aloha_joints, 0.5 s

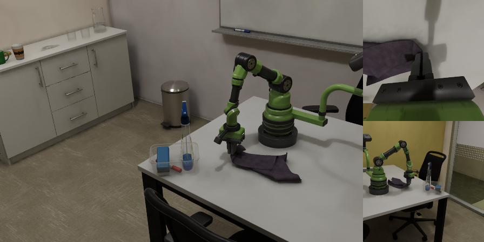R joints 11 49 116 -4 17 -29, 280 -52 58, 0 0 -100, 24 -97 0, 3. Camera 1471 820 960, -64 -62 -46, -67 74 -6
[0.185, 0.863, 2.027, -0.073, 0.294, -0.505, 0.03]

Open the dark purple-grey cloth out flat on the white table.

[0.236, 0.983, 1.929, -0.070, 0.261, -0.611, 0.44]
